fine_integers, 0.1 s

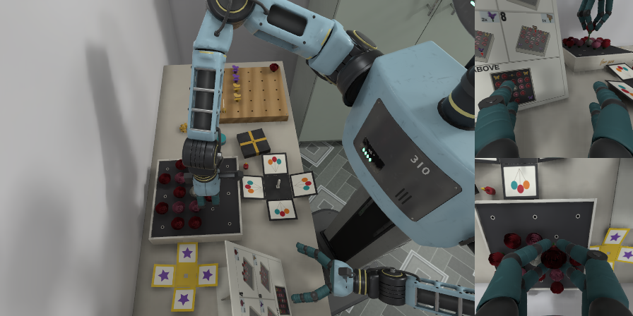R 426 -203 898, -1 -1 -100, 35 94 -1, 7, tips 19 -11 130, 19 12 130, -19 14 130, -19 -13 130. L 276 64 815, 80 -54 -26, -56 -83 0, 112, tips 19 66 131, 19 -66 131, -19 -66 131, -19 66 131. Base. Camera 483 142 1642, -20 -49 -85, -92 39 -1
42565,-20289,89801,-5537,-30877,164,656,1925,-1112,12984,1857,1164,12999,-1857,1395,12981,-1857,-1279,13019,27551,6419,81529,21481,-6576,16418,11170,1856,6605,13107,1857,-6608,13104,-1857,-6606,13105,-1857,6612,13103,0,0,0

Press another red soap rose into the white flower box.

42898,-19586,87852,-5504,-30933,26,0,1860,-500,12743,1857,102,12556,-1857,392,12576,-1857,-188,12536,27530,6410,81532,21463,-6581,16423,11170,1856,6612,13103,1857,-6616,13100,-1857,-6615,13100,-1857,6616,13100,9,1,1
